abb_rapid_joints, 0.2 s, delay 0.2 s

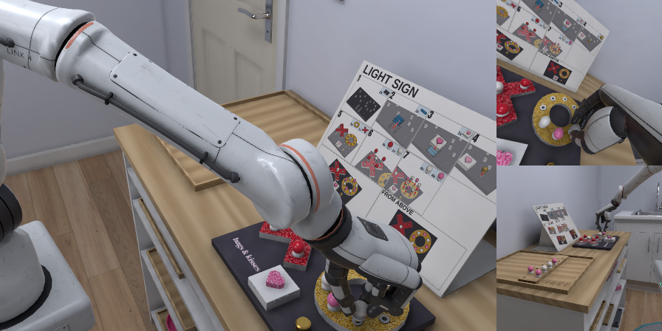R joints 55 15 102 23 40 -64, 483 -457 74, 0 0 -100, 91 -41 0, 11, tips 22 51 176, 34 83 178, 9 84 178, -15 61 80, -31 59 72. Torso joints 386. Base. Camera 51 -742 639, 51 67 -54, 79 -61 0
MoveAbsJ [55.2,15.1,102.0,22.7,40.1,-63.8], vmax, fine, tool0;
g_MoveTo 11.2;
Set_thumb [21.9,50.8,176.5];
Set_index [34.5,82.8,178.1];
Set_middle [9.3,83.8,178.1];
Set_ring [-14.6,60.6,79.5];
Set_little [-31.1,59.2,72.1];
Set_torso [385.9];
Set_base [0.0,0.0,0.0];

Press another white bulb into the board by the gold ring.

MoveAbsJ [55.2,15.0,102.0,22.5,40.3,-63.8], vmax, fine, tool0;
g_MoveTo 0.3;
Set_thumb [24.7,72.3,169.4];
Set_index [31.8,70.9,174.0];
Set_middle [8.8,74.2,174.3];
Set_ring [-14.5,60.6,79.5];
Set_little [-30.4,59.1,72.1];
Set_base [0.0,-0.1,0.0];
